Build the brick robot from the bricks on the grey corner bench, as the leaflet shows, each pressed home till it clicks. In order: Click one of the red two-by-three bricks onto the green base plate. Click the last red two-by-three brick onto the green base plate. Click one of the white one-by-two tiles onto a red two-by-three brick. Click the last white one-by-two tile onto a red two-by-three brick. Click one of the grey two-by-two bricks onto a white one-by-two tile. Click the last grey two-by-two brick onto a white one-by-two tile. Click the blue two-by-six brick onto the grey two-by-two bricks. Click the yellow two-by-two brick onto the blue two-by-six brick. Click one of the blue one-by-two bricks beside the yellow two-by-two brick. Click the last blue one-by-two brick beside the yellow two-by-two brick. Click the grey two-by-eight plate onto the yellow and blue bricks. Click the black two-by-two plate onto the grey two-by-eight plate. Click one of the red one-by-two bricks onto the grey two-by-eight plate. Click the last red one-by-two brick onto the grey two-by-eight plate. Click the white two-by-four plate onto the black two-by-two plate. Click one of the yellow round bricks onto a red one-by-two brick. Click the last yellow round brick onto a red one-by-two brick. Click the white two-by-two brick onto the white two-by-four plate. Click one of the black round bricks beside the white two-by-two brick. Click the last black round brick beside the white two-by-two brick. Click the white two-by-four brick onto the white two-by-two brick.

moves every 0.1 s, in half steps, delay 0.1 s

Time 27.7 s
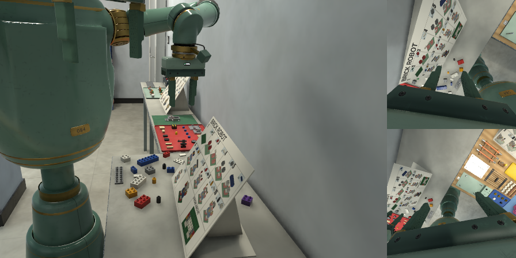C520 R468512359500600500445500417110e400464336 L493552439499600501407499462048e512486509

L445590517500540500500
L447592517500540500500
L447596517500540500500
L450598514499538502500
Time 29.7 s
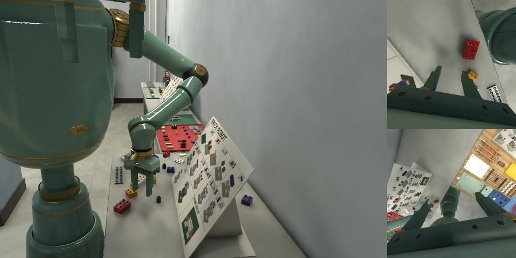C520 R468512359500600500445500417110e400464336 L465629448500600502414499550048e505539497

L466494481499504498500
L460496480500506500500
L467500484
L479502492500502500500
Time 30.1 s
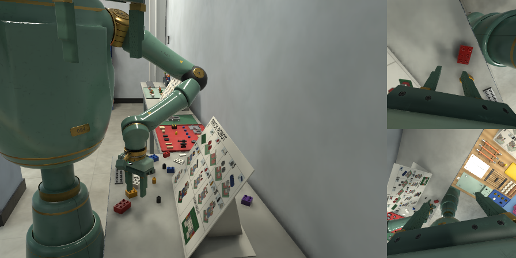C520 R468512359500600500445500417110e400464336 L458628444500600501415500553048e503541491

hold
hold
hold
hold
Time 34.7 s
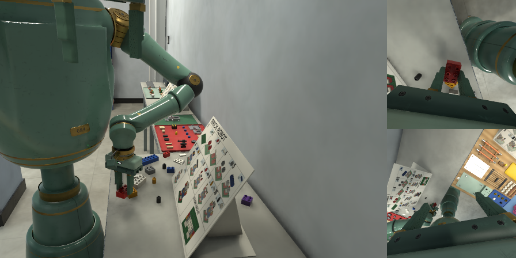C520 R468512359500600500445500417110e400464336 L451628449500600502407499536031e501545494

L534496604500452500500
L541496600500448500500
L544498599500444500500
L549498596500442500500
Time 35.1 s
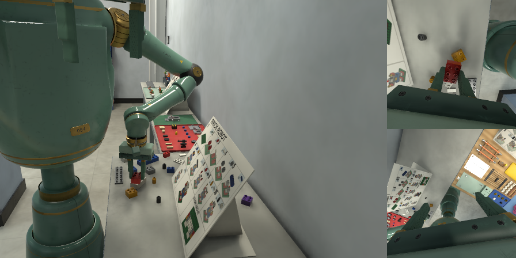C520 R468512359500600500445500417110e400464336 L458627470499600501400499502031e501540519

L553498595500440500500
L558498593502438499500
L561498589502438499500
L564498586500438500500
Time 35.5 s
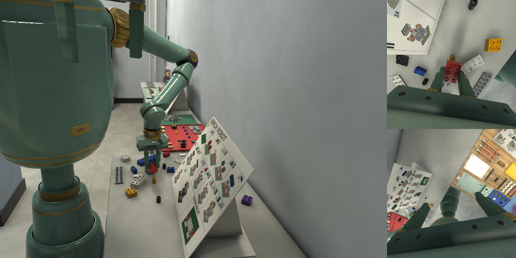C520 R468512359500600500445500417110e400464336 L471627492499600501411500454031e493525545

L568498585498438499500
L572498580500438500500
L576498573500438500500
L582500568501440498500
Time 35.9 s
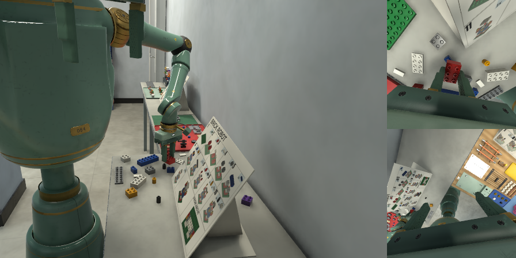C520 R468512359500600500445500417110e400464336 L484626507498600500436499423031e488516554

L586502568501442498500
L587504566500444500500
L590506562500444500500
L594510557500448500500
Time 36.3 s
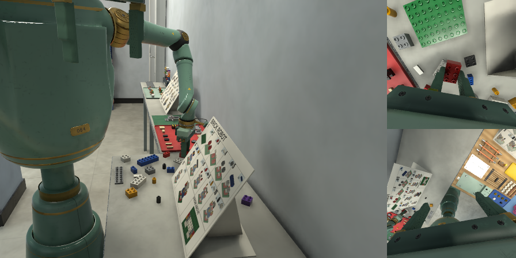C520 R468512359500600500445500417110e400464336 L502627521498600500474499403031e485511557

L596512550501452498500
L587514538501460498500e524518476
L571518528501468498500e528524471
L547524516500480500500e523526471
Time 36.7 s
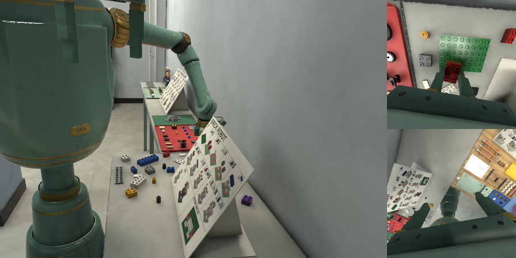C520 R468512359500600500445500417110e400464336 L521630532499600499509499400031e489514554

L524526509502488501500e518524474
L510520503
L502512501501498498500
hold
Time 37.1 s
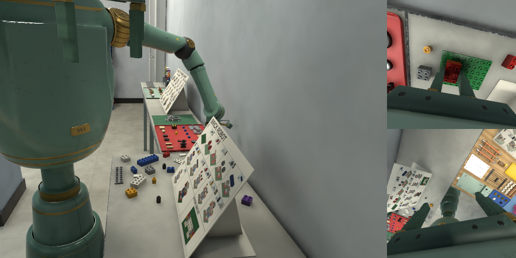C520 R468512359500600500445500417110e400464336 L528635534499600499520500402031e492519549

hold
hold
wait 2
L501504498
L499506498
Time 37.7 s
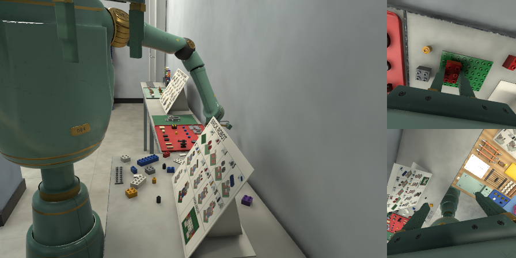C520 R468512359500600500445500417110e400464336 L528635534499600499520499402031e492519549

L496504499
L494500500
L498500499499500502500
L504502499
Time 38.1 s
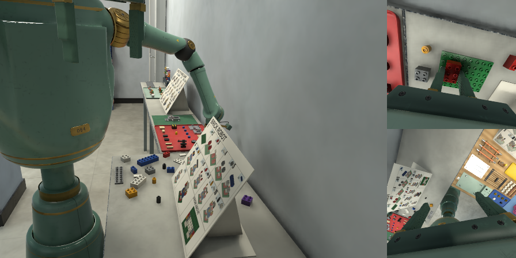C520 R468512359500600500445500417110e400464336 L528636534499600499520499402031e493520548

hold
hold
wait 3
L500506500
L500510500
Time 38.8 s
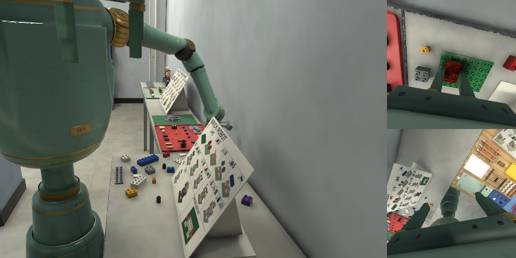C520 R468512359500600500445500417110e400464336 L528636534498600499520499402031e493520548

L500516500
L500522500
L500520500
hold
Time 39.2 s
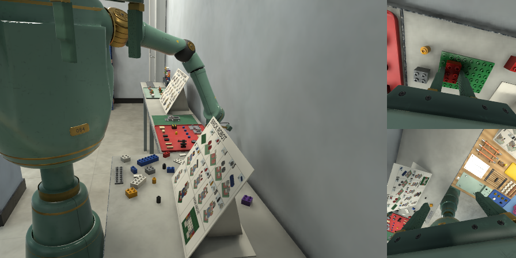C520 R468512359500600500445500417110e400464336 L528637534499600499520499402031e493521547

hold
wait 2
L498508501
L498502501500500500517
L498500501
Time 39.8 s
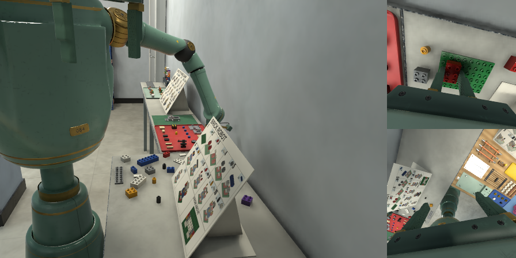C520 R468512359500600500445500417110e400464336 L528637534499600499520499402031e493521547

hold
hold
L500494500
L502476501
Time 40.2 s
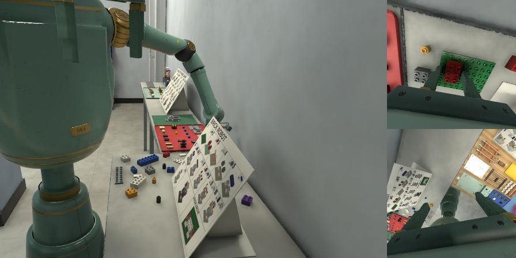C520 R468512359500600500445500417110e400464336 L528637534499600499520499402048e493521548

L503454497500502500500
L507446483501520496500
L515450465500542494500
L525464445500560492500
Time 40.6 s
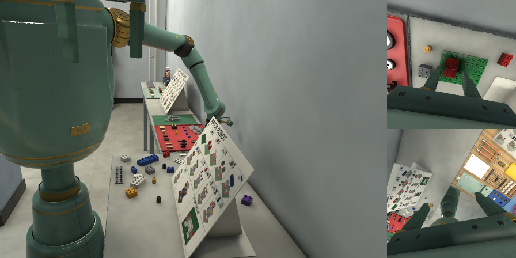C520 R468512359500600500445500417110e400464336 L529628532501600500511499401048e491514552

L531480432498568491500
L532492428498570491500
L529496431497570491500
L528498435495572490500
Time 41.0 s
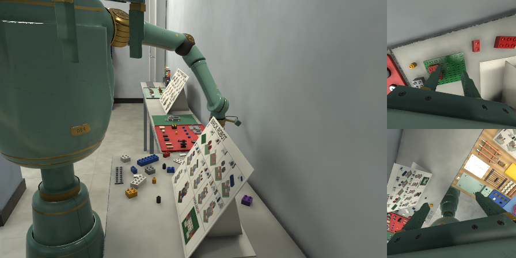C520 R468512359500600500445500417110e400464336 L534624520505600498469499405048e493515550

L528502435493572489500
L525504437492570491500e524512468
L524502434492570493500e522514467
L526500433492572493500e518518468
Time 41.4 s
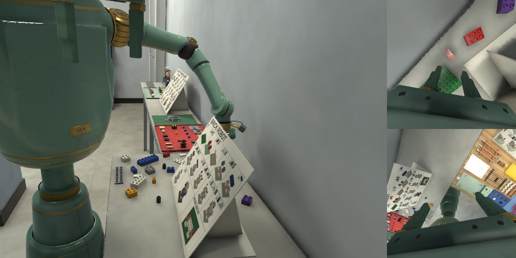C520 R468512359500600500445500417110e400464336 L540625505508599488422499438048e498519543

L523504432491572495500e520526460
L526506428491568495500
L526508426490564497500
L520512441492550498500
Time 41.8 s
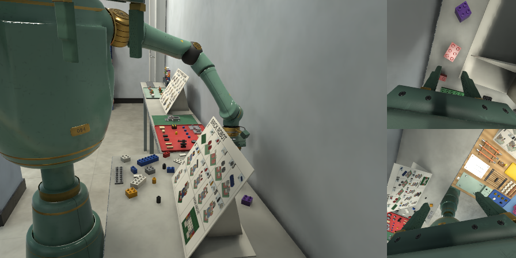C520 R468512359500600500445500417110e400464336 L546626490503598478401499484048e502525533

L514512460494534498500
L508508481496518499500
hold
hold
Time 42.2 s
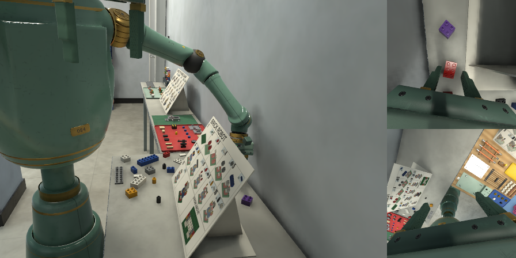C520 R468512359500600500445500417110e400464336 L548628483498597475400499505048e503529528

hold
hold
L501516502
L501532502
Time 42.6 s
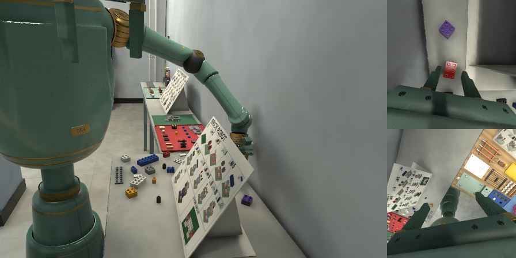C520 R468512359500600500445500417110e400464336 L548628483498597474400500505048e503529528

L499540502502500501500
L499538502
L499528502
L500516500
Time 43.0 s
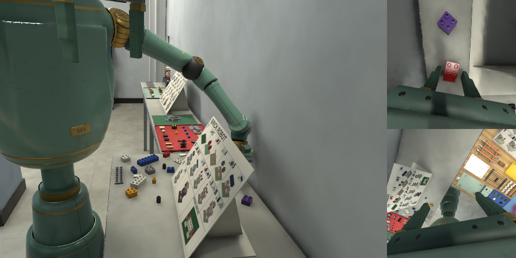C520 R468512359500600500445500417110e400464336 L549637483498597475400499505048e502536522

L500506500
hold
hold
L499500502500500500460
L499500502500500500460
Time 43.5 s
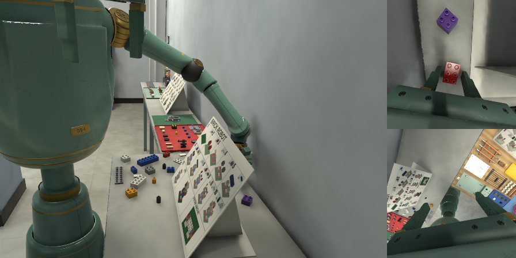C520 R468512359500600500445500417110e400464336 L549638483498597475400499505048e502537521

L498498499500500500460
L498498499
hold
L500500500500500500469
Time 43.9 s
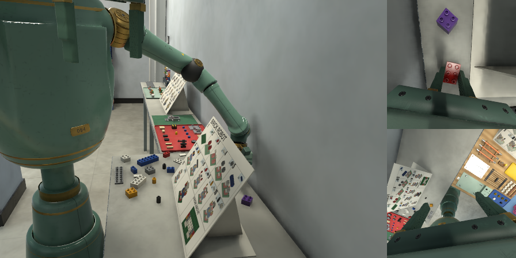C520 R468512359500600500445500417110e400464336 L549638483498597475400499505031e502537522

hold
hold
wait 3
L498486501
L498470499
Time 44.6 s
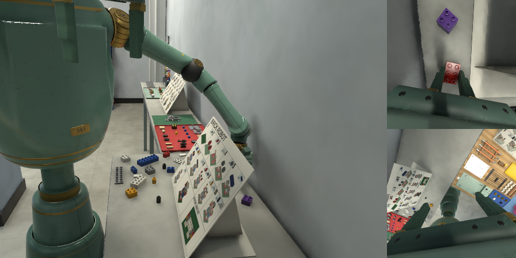C520 R468512359500600500445500417110e400464336 L549638483498597475400499505031e502537521

L498458499
L500454500
L499468502
hold
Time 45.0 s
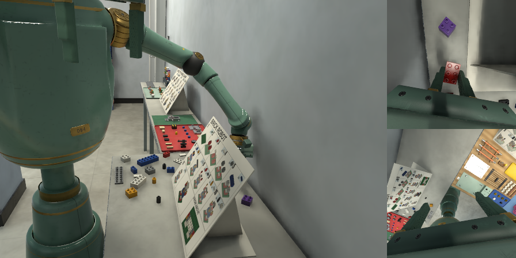C520 R468512359500600500445500417110e400464336 L549629483498597475400499505031e503530527

hold
hold
L496478505500484500500
L494458513500464500500e499456537
L489452530498448499500
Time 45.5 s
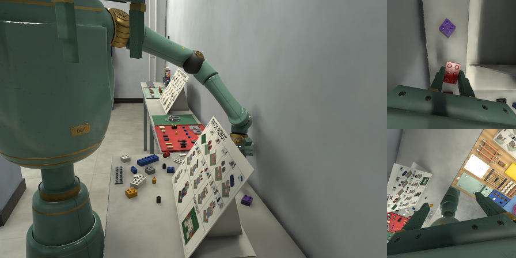C520 R468512359500600500445500417110e400464336 L548628483499597475400499501031e502529529

L481458542498438499500
L474468551500432500500
L474478553499432502500
L474484551499432502500
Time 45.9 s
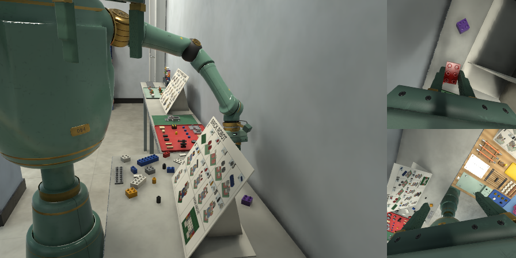C520 R468512359500600500445500417110e400464336 L545619491510597477409500460031e499518541

L472488550500432500500
L470494552500430500500
L469498555500430500500
L471502556500430500500
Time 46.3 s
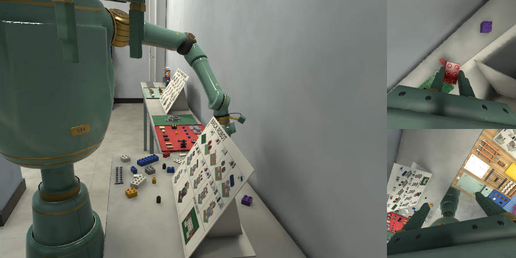C520 R468512359500600500445500417110e400464336 L539616503521597486444500417031e492513551

L473510557500430500500
L476524553500430500500
L479538548500432500500
L483554535500440500500
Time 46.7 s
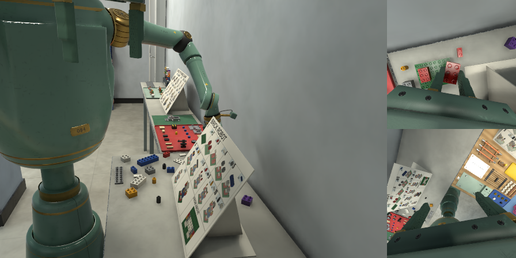C520 R468512359500600500445500417110e400464336 L534619513525597496484500401031e489512554

L489564522500450500500
L495558509500468500500e522534467
L498544501
L499526498
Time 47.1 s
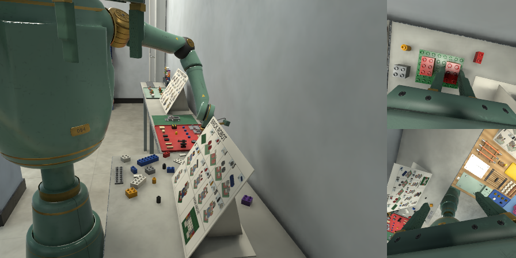C520 R468512359500600500445500417110e400464336 L532631519525597505520500402031e492519549

L496514499
hold
L500500500
hold
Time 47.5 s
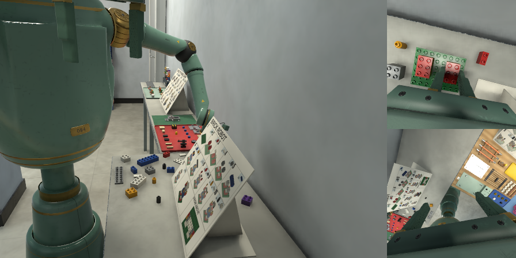C520 R468512359500600500445500417110e400464336 L532635519525597505521500402031e494521547

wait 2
L501502498
L501504498
L498504499
L496502501
L498502499
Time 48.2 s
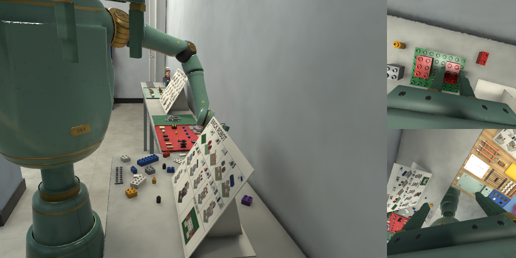C520 R468512359500600500445500417110e400464336 L532635518525597505520500402031e494522546

L504502499
hold
hold
hold
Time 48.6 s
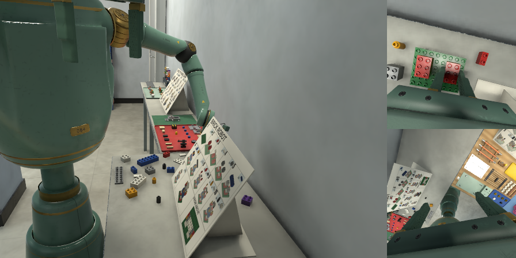C520 R468512359500600500445500417110e400464336 L532635518525597505521500402031e494522546

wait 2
L499506502
L498512501
L498518501
L498522501
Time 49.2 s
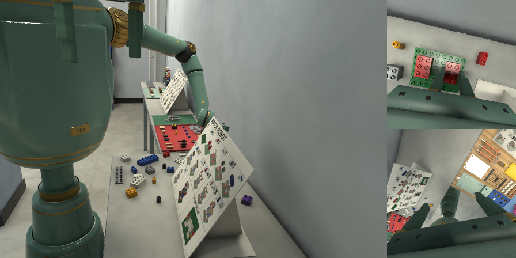C520 R468512359500600500445500417110e400464336 L532636518526596505521500402031e494522546

L498520501
hold
hold
hold
hold
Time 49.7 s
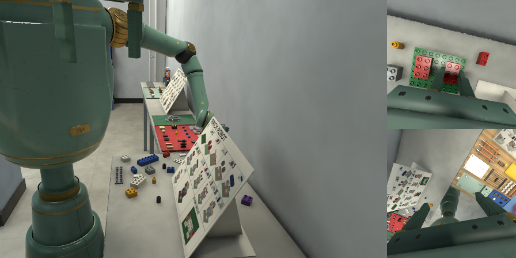C520 R468512359500600500445500417110e400464336 L532636518526596505520500402031e494523545

L498508501
L496500499499500504517
hold
hold
L498498501
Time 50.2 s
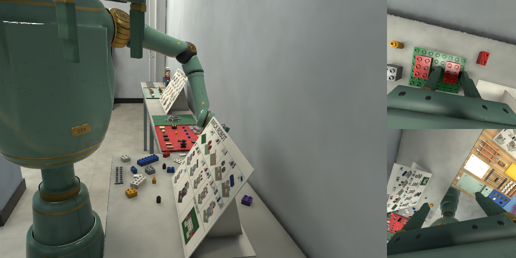C520 R468512359500600500445500417110e400464336 L532636518525597505520500402048e494523546

L499494502
L500478500
L498462501500504500500
L487454509499516502500
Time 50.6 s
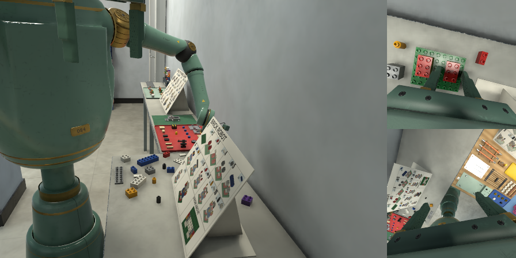C520 R468512359500600500445500417110e400464336 L532632518525597504519500402048e493520548

L471456519500532506500
L453470532499548510500
L441486543500558513500
L438498548502562513500
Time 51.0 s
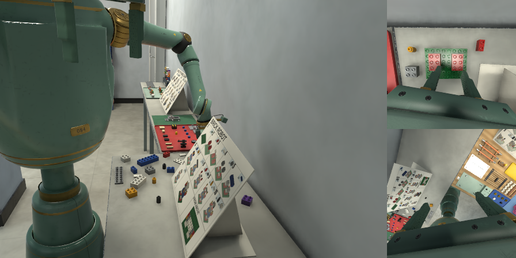C520 R468512359500600500445500417110e400464336 L525626523520598499494500400048e488514554

L441502545502564513500
L441504545504564514500
L443504545507564512500
L443504545507564511500
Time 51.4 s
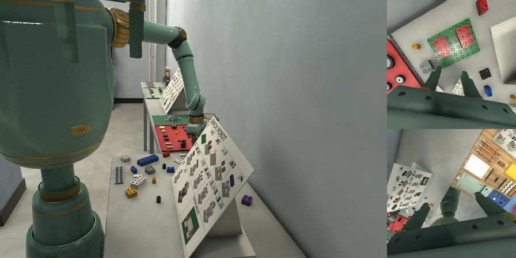C520 R468512359500600500445500417110e400464336 L512626532509599495450500413048e483509560

L441506545507562511500
L441508545508558509500
L444510540508552507500
L459510532507538504500
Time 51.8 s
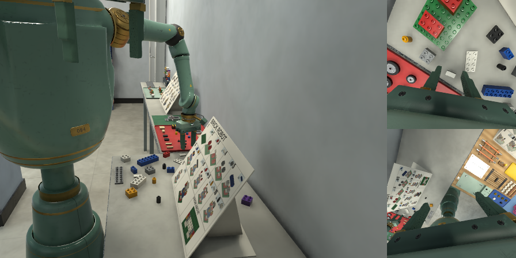C520 R468512359500600500445500417110e400464336 L500628542501600498418499442048e480506562

L472510525505524504500
L485508514503512503500
hold
hold
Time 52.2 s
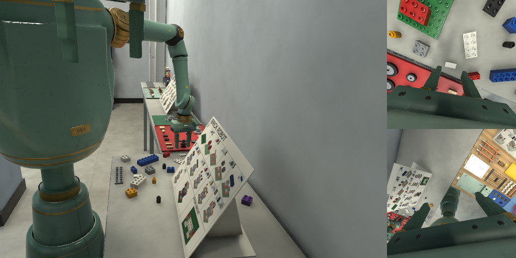C520 R468512359500600500445500417110e400464336 L495630546498600501410499456048e479506562

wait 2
L500516500500502500500
L501532502
L501542504500502500500
L499542504
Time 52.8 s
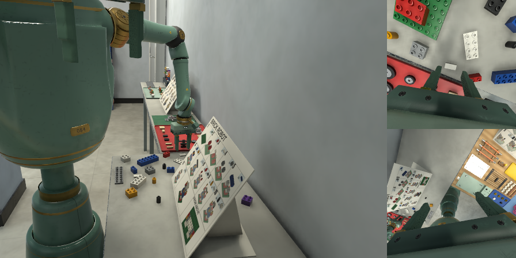C520 R468512359500600500445500417110e400464336 L495633546498600501410499457048e481509561

L499530502
L499516502
hold
L500502500
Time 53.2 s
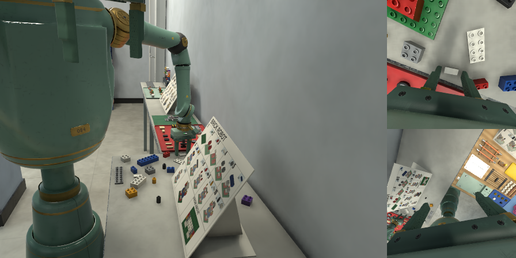C520 R468512359500600500445500417110e400464336 L495640547498600501410499457048e484514558

hold
L500500500501500498460
L500498500501500498460
L500498500500500500460
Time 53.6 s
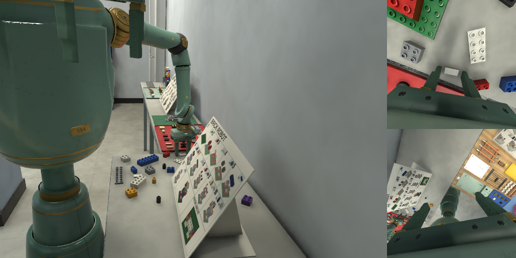C520 R468512359500600500445500417110e400464336 L495640547499600501410500457032e484515558

L500500500500500500490
L500500500500500500490
L498500499500500500490
hold
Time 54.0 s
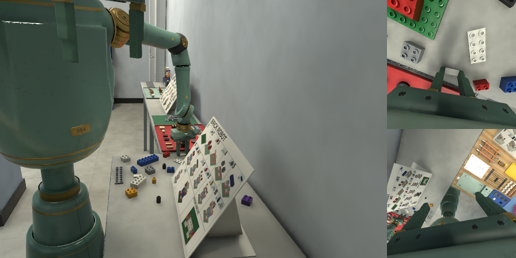C520 R468512359500600500445500417110e400464336 L495640547499600501410500457031e484515558

hold
L500498500
hold
hold
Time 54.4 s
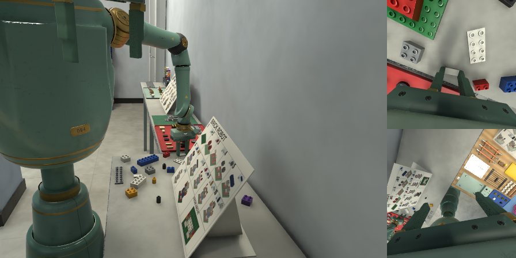C520 R468512359500600500445500417110e400464336 L495640547499600501410500457031e484515558

hold
L498484499
L496468501
L498456501
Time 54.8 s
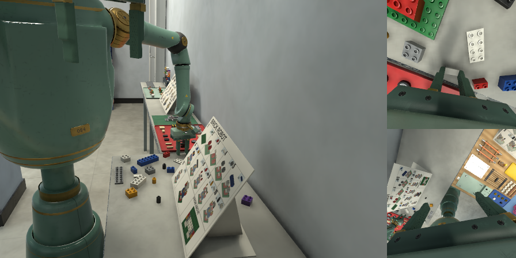C520 R468512359500600500445500417110e400464336 L495638547499600502410500457031e484514558

L500454500
L500470500
hold
hold
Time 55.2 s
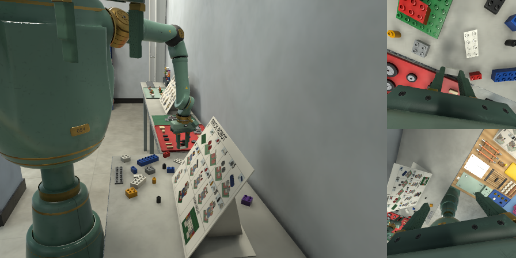C520 R468512359500600500445500417110e400464336 L495630547499600501410500457031e480507562

hold
hold
L514490494500486500500
L531482488500470500500
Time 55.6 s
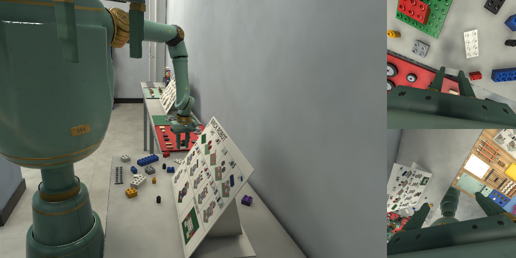C520 R468512359500600500445500417110e400464336 L495630547499600501410500456031e480507562

L549480483500454500500
L560484480500442500500
L563488477500436500500
L561490479500436500500
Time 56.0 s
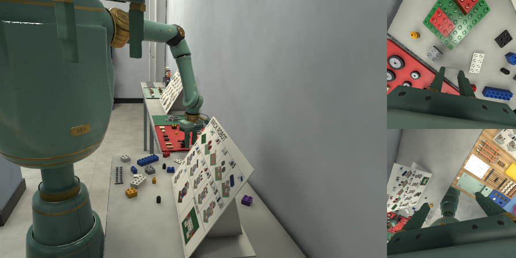C520 R468512359500600500445500417110e400464336 L508627542498600501436499423031e481507561

L560492480500436500500
L560492482500436500500
L558494482501436498500
L558496480501438498500
